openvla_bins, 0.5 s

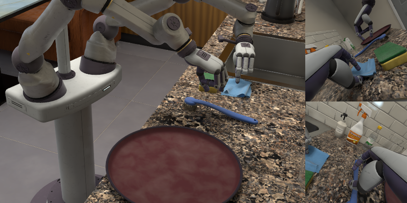R 197 -43 1286, 18 80 57, 88 13 -47, 11, tips 17 28 137, 25 74 138, 5 36 98, -11 31 88. L 317 -80 1463, -10 100 1, 4 -1 100, 1, tips 17 -34 137, 24 -68 138, 5 -36 98, -11 -30 88. Camera 694, 4 -86 -51

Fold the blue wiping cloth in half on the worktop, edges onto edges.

179 127 169 125 119 118 26 128 128 128 128 128 128 128 128 128 128 128 128 128 128 128 128 128 128 3 128 128 128 128 128 128 128 128 128 128 128 128
